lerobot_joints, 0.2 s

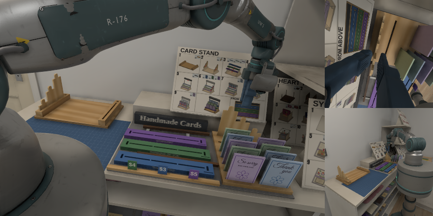R joints 66 69 38 1 73 -133, 342 -700 191, 1 1 -100, -92 40 0, 16. Torso joints 359. Base. Camera -216 -193 478, 86 -25 -45, -24 -97 8
{"j1.pos": 66.2, "j2.pos": 68.9, "j3.pos": 37.9, "j4.pos": 0.7, "j5.pos": 73.5, "j6.pos": -133.1, "grip.pos": 18, "t1.pos": 358.8, "forward.pos": 0.0, "left.pos": 0.0, "turn_left.pos": 0.0}

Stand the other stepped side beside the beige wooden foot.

{"j1.pos": 66.6, "j2.pos": 73.3, "j3.pos": 33.4, "j4.pos": -0.1, "j5.pos": 73.1, "j6.pos": -135.0, "grip.pos": 18, "t1.pos": 358.8, "forward.pos": 0.0, "left.pos": -0.1, "turn_left.pos": 0.0}
